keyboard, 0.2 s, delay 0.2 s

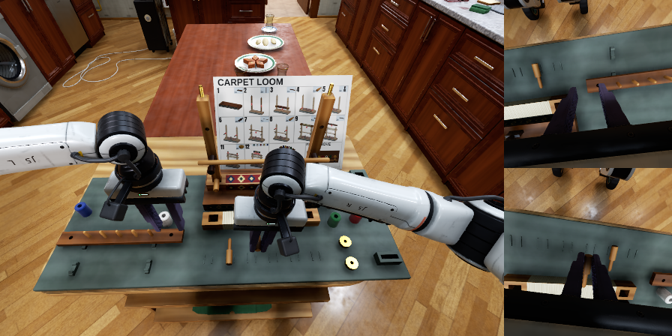R 14 523 223, -12 99 0, -99 -12 -3, 15. L -188 486 256, 0 100 0, -100 0 -4, 40. Base. Head 0 49. Camera 612, 0 75 66, 100 0 0

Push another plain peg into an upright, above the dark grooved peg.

R> d25 r34 w19 j6 x8
